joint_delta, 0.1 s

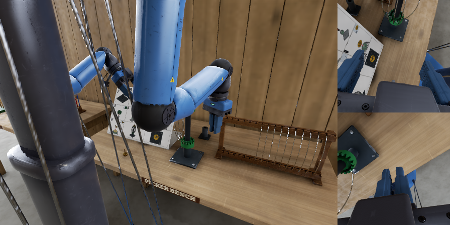R joints 17 -18 122 0 -104 12, 307 -285 966, 0 1 -100, -49 -87 -1, 10. L joints 4 -14 124 44 -104 -75, 354 83 1057, 6 -67 -74, -100 -9 0, 94. Torso joints 841. Base. Camera -332 -381 1309, 84 38 -40, 40 -92 -3

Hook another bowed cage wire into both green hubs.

R589547448498509340501 L500500499500500500500 B500500500
